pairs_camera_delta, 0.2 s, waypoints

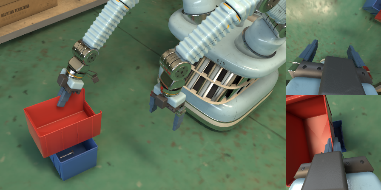R -310 27 1306, -48 80 36, -55 -59 58, 7. L 73 72 1150, -9 71 69, -70 -54 46, 94. Camera 1171, 9 -72 -69

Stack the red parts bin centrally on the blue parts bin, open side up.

R: position x=+0 y=+0 z=+1 grip=+15 | L: position x=+0 y=+0 z=+0
